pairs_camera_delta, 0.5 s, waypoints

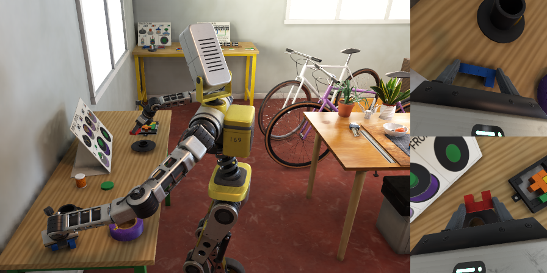R -389 -43 1959, -57 63 53, 32 -42 85, 60. L -530 387 1274, -27 48 83, 89 -21 41, 80. Base. Camera 951, 0 -89 -45

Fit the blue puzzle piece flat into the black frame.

R: position x=+8 y=-27 z=+57 rotation rx=+0.0 ry=+29.7 rz=+14.8 grip=-10 | L: position x=+0 y=+0 z=+0 rotation rx=+0.0 ry=+0.1 rz=-0.1 grip=-10 | base forward=+0 left=+0 turn_left=+0.0
